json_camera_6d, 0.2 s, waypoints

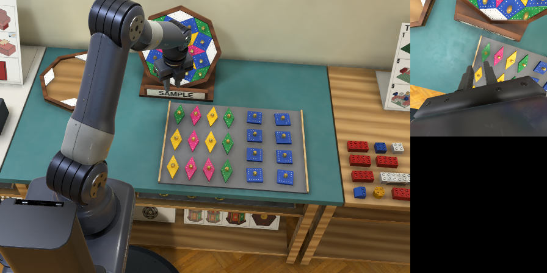R -103 -160 1547, -10 52 85, 87 -37 34, 26. Base. Camera 1296, 4 -61 -79
{"arm": {"position": [-0.103, -0.160, 1.547], "rotation": [-0.488, -0.767, 0.416, 0.866, -0.370, 0.335], "gripper": 0.026}, "base": [0.000, 0.000, 0.000]}

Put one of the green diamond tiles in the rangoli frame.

{"arm": {"position": [-0.095, -0.137, 1.588], "rotation": [-0.606, -0.724, 0.329, 0.784, -0.473, 0.402], "gripper": 0.026}, "base": [0.000, 0.000, 0.000]}
